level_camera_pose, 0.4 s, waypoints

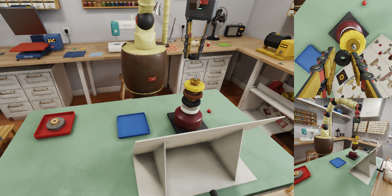R 179 192 582, -1 100 0, 86 1 -50, 30. Base. Camera 547, 0 57 82, 100 0 0
R545548396499600500586501450030 B500500500

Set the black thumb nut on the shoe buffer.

R551559392500600500594500465000
